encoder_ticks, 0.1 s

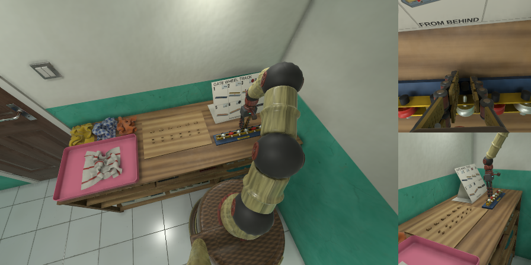R joints 27 32 35 77 -5 43 -23, 545 -285 39, -13 0 -99, 0 -100 0, 21. Torso joints 257. Base. Camera 45 171 934, 50 -13 -86, -25 -97 0
2359,2409,2450,2924,1989,2533,1781,21,257,0,0,2048

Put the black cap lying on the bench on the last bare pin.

2346,2448,2428,2887,1961,2603,1812,21,257,0,0,2048
